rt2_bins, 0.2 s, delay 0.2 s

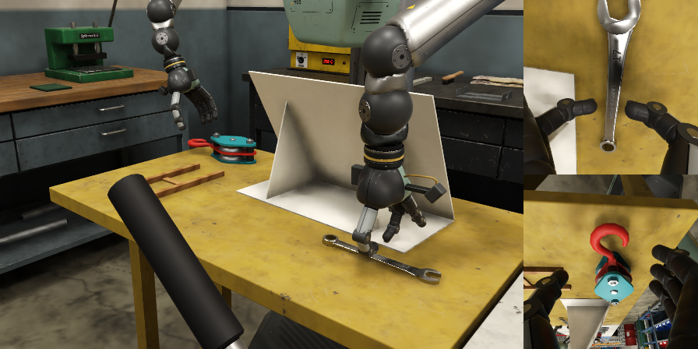R 380 -181 952, -21 37 -91, -87 -49 0, 95, tips 0 -60 146, 23 53 147, 0 54 147, -23 54 147. L 342 562 886, -8 -3 -100, 93 35 -9, 28, tips 0 24 129, 23 -100 131, 0 -22 131, -23 -103 129. Base. Camera 864 1139 1263, -44 -84 -32, -89 46 0

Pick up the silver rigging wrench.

0 132 120 125 145 137 129 101 128 132 128 128 127 128 128 127 128 128 126 128 128 128 123 128 128 128 198 128 128 128 128 128 128 128 128 128 128 128 128 128 128 128
